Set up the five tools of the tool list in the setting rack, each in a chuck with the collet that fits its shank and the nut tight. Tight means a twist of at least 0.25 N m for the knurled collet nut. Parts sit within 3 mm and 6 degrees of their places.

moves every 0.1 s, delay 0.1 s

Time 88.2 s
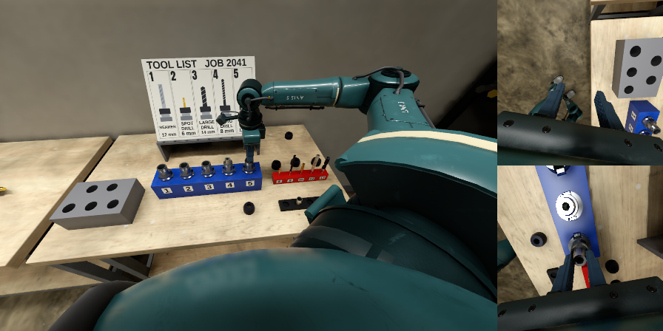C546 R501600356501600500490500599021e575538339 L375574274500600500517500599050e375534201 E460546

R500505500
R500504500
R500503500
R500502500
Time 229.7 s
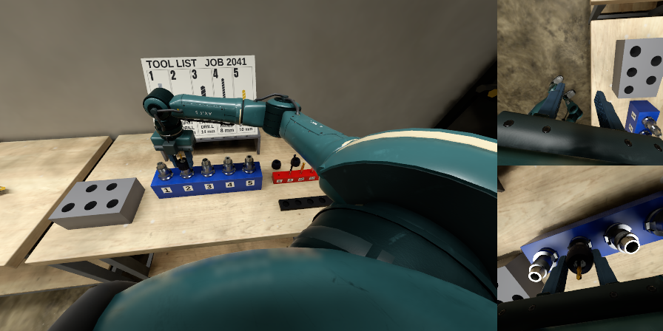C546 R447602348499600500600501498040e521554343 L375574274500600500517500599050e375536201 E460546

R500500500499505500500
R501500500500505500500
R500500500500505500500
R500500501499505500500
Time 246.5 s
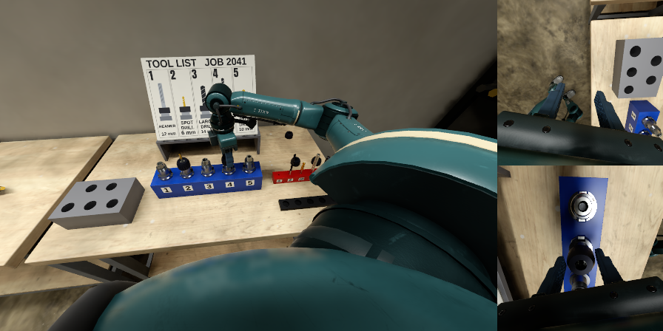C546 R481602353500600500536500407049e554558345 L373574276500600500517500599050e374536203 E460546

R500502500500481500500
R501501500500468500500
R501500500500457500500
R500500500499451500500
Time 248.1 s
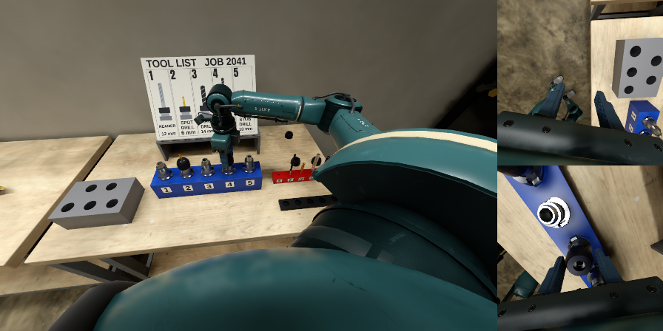C546 R480602356501600500501500600049e555553346 L373574276500600500517500599050e374536203 E460546

R499500500500449500500
R500500500500448500500
R500500500500449500500
R500500500500449500500
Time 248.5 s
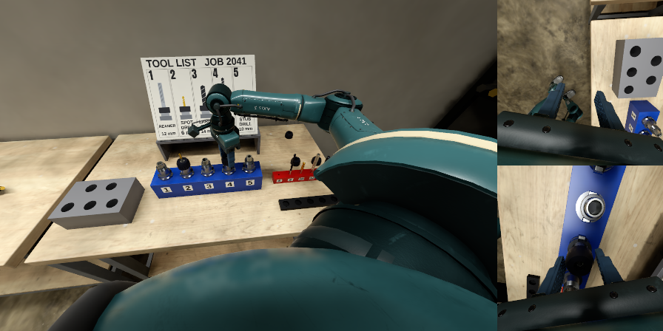C546 R479602356500600501431500573049e555553346 L373573276500600500517500599050e374536203 E460546

R500500500499448500500
R501499500499448500500
R500500500500449500500
R500500500500449500500
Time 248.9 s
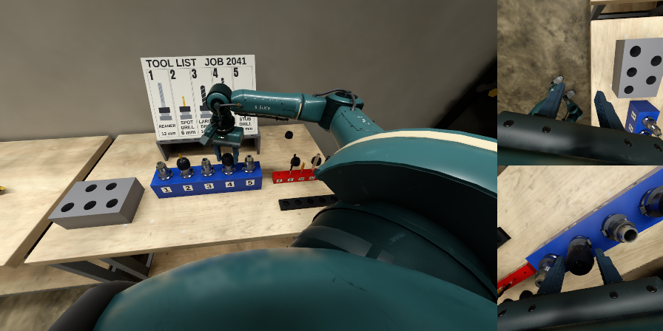C546 R479602354500600501400500504049e555552346 L373573276500600500517500599050e374536203 E460546

R500500500500448500500
R500500500500448500500
R500500500500449500500e501495501
R500500500500456500500
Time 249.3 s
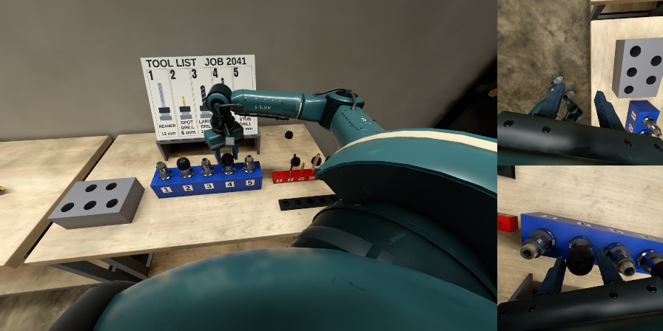C546 R479602353499600500426500433049e555551346 L373573276500600500517500599050e374536203 E460546

R500500501500467500500
R500500500500480500500
R500500500500492500500
hold
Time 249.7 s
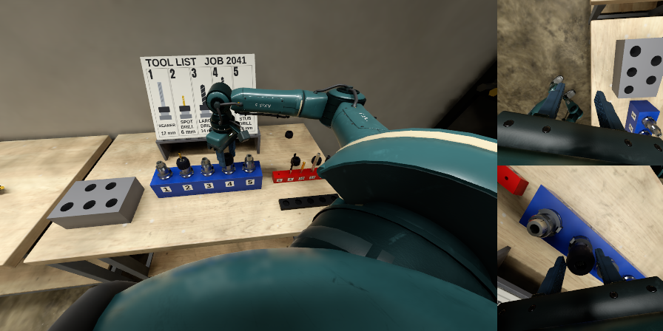C546 R480601353499600500451500413049e555550347 L373573276500600500517500599050e374536203 E460546

R500500500500500500495
hold
R500500500500500500495
hold
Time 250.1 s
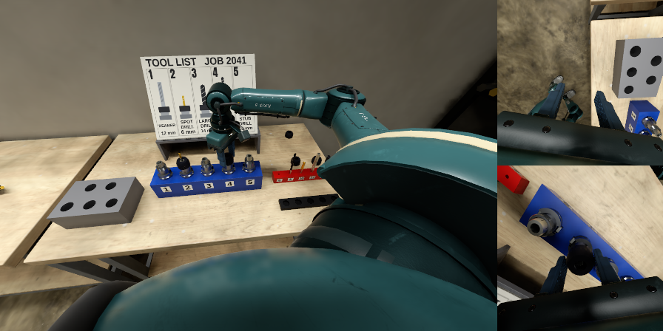C546 R480601353499600500452500412040e555549347 L373573276500600500517500599050e374536203 E460546

R500500501500501500495
hold
hold
hold
R500500500500511500500
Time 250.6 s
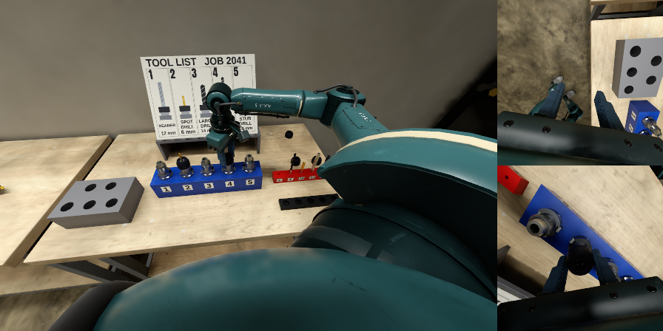C546 R480601353499600500451500413040e555550347 L373573276500600500517500599050e374536203 E460546

R501500500500523500500
R500500500500536500500
R500500500500546500500
R500500500500550500500
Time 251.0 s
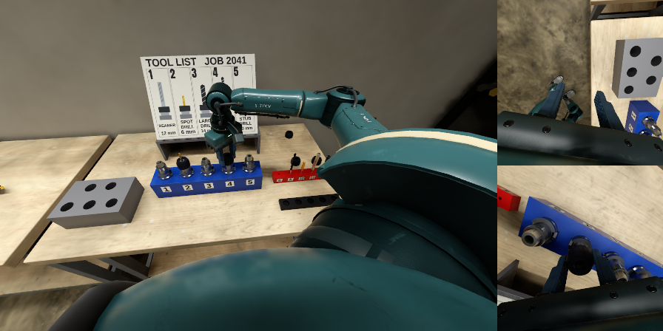C546 R479601353499600500426500433040e555550346 L373573276500600500517500599050e374536203 E460546

R500500500500551500500
R500500500500552500500
R500500500500552500500
R500500500500552500500
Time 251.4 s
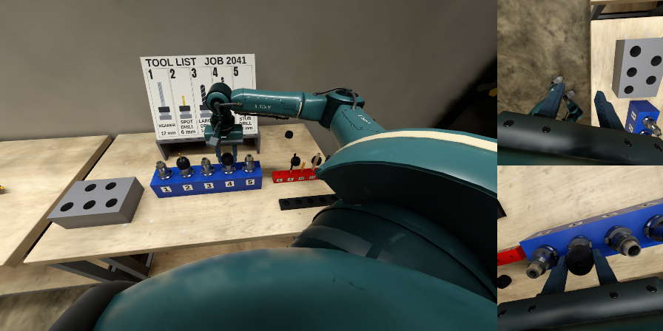C546 R479601355500600501401500511040e555552346 L373573276500600500517500599050e374536203 E460546

R500500500500552500500e500499500
R500500500500551500500
R500500500500552500500 L500500500
R500500501500552500500
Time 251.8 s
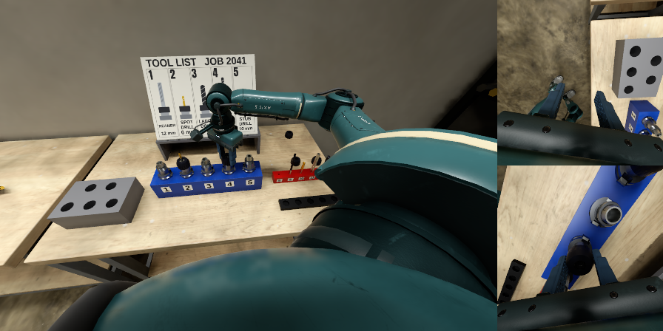C546 R479601356500600501437500577040e555552346 L373573276500600500517500599050e374536203 E460546

R500500501500552500500
R499500501500551500500
R499500501500552500500
R499500501501552500500
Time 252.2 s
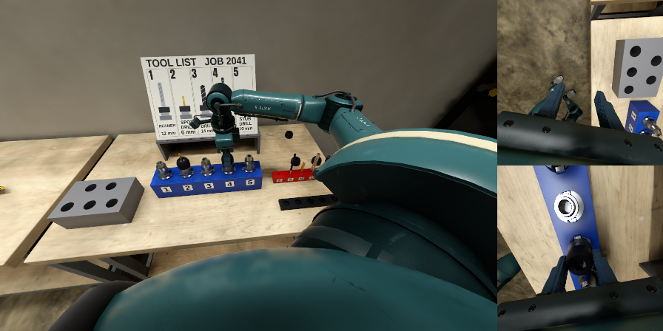C546 R480601356501600500508500600040e555553346 L373573276500600500517500599050e374536203 E460546

R499500501501552500500
R499500501501552500500
R499500501501552500500
R500500501501551500500
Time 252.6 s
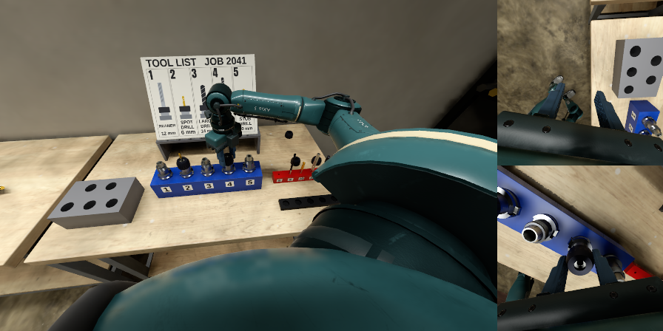C546 R481602355501600499576500565040e554555346 L373573276500600500517500599050e374536203 E460546

R500500501501551500500e501499499
R500501502500552500500
R500501502500552500500
R500501501501552500500
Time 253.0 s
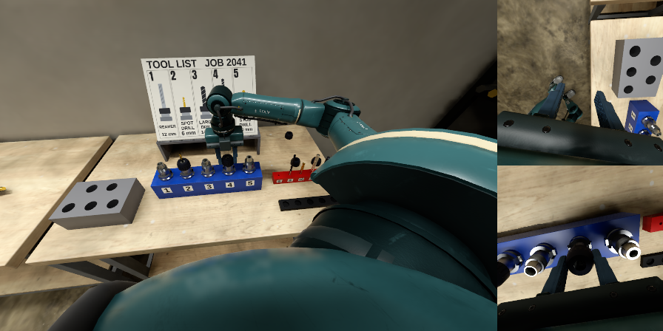C546 R484602352500600499600500494040e556556343 L375574274500600500517500599050e375536201 E460546

R500500501501552500500
R500500501500552500500
R500500501500550500500
R500500501500541500500
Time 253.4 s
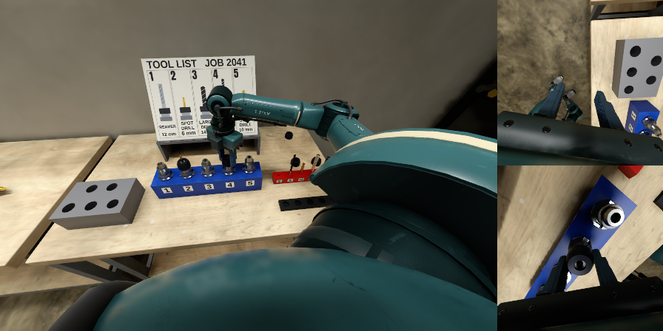C546 R483602351500600499574500433040e556558343 L375574274500600500517500599050e375536201 E460546

R501501501500529500500
R501501501500516500500
hold
hold
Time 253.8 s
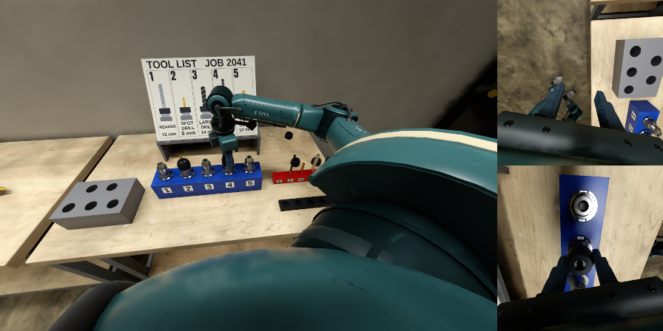C546 R483603351499600499536500407040e556559343 L375574274500600500517500599050e375536201 E460546

R500501500500500500514
R501501500500500500509
hold
hold
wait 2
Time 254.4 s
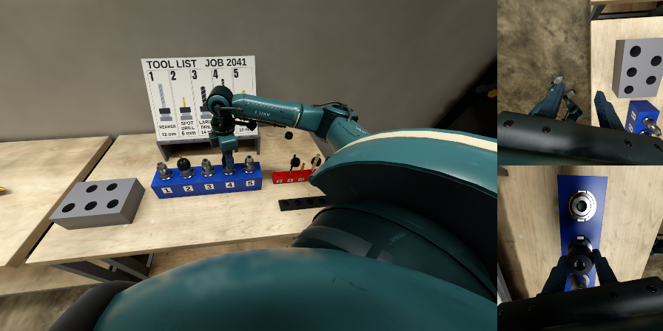C546 R483603351499600499536500407041e556559343 L375574274500600500517500599050e375536201 E460546

R500500501
hold
R499499500500498500500
R499500500500489500500
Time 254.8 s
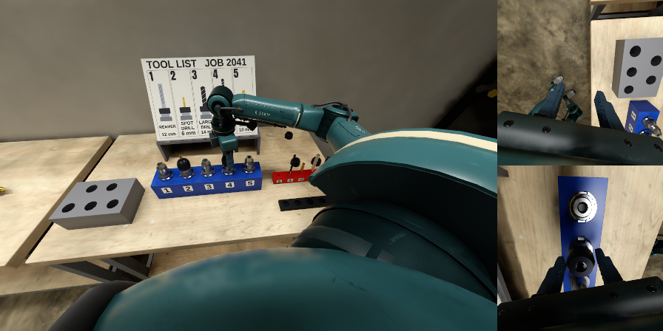C546 R483603351499600499536499407049e556559343 L375574274500600500517500599050e375536201 E460546

R500500500500478500500
R500500500500464500500
R500500500500454500500
R500500500500450500500
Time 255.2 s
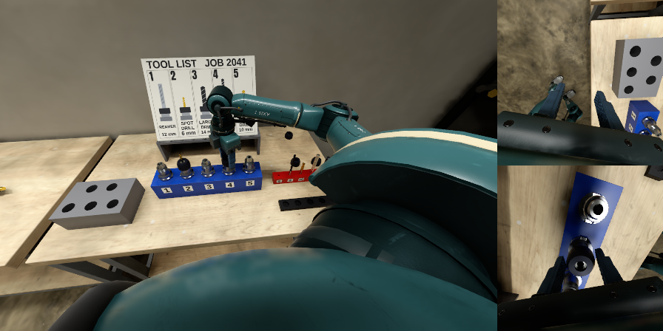C546 R483603352500600499570500429049e556558343 L375574274500600500517500599050e375536201 E460546

R500500500500448500500
R501500500500448500500e501493502
R501500500500449500500
R500499500500449500500
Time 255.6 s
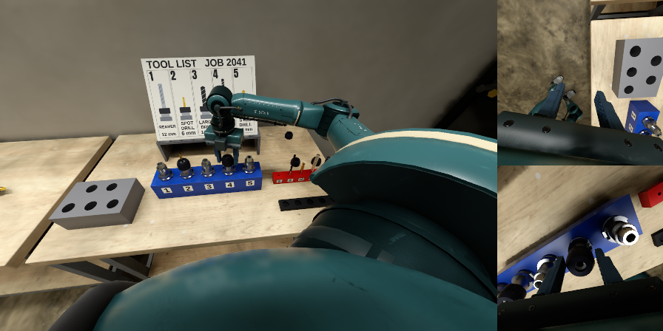C546 R484603353501600499600499498049e556556343 L375574274500600500517500599050e375536201 E460546

R500499500500448500500
R500500500500448500500
R499500500500448500500
R499500500500448501500
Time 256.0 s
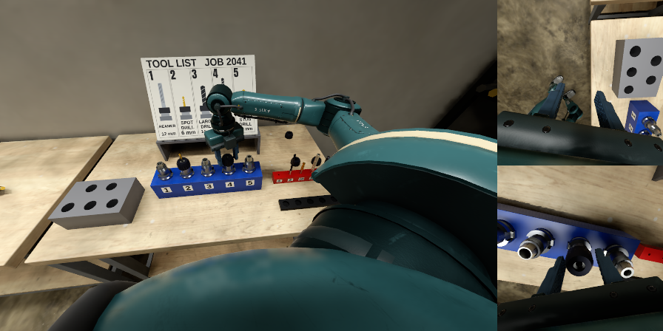C546 R482602356501600500573499568049e554555346 L373573276500600500517500599050e374536203 E460546

R500500500500449501500
R500500500500449500500
R500500500500448500500
R500500500500448500500
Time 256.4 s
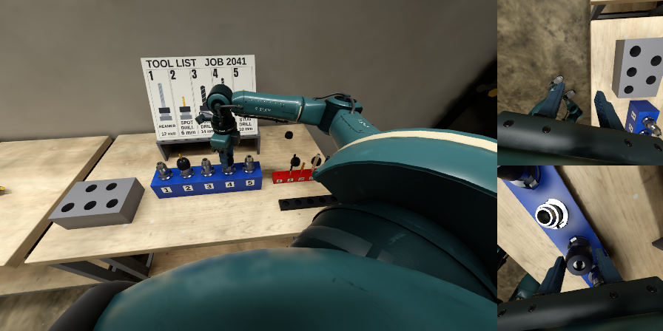C546 R480602356501600500505500600049e555554346 L373573276500600500517500599050e374536203 E460546

R500500500500448500500
R500500500500449500500
R500500501500449500500
R500500501500449500500e500494501
